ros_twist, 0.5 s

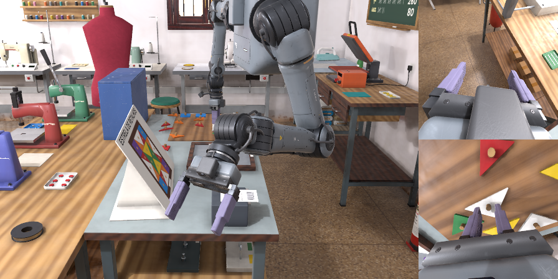R 47 -711 891, 0 0 -100, -45 -90 0, 30. L 306 563 1096, 49 59 -64, 77 -64 0, 94. Base. Camera 372 1196 1489, -14 -93 -34, -99 15 0

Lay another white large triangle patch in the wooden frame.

right_twist: {linear: {x: -0.001, y: -0.001, z: -0.039}, angular: {x: 0.00, y: 0.00, z: 0.00}}
right_gripper: {position: 0.030}
left_twist: {linear: {x: 0.000, y: 0.000, z: 0.000}, angular: {x: 0.00, y: 0.00, z: 0.00}}
left_gripper: {position: 0.094}
cmd_vel: {linear: {x: 0.000, y: 0.000}, angular: {z: 0.000}}
